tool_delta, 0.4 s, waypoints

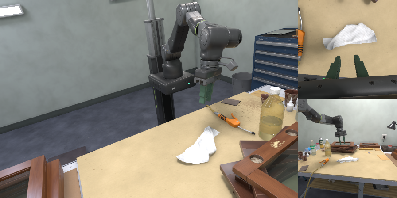R 165 353 680, -16 99 -6, -70 -15 -70, 31. Camera 1356, -7 42 90, 99 15 0

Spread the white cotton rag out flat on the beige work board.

R518513545500504549500
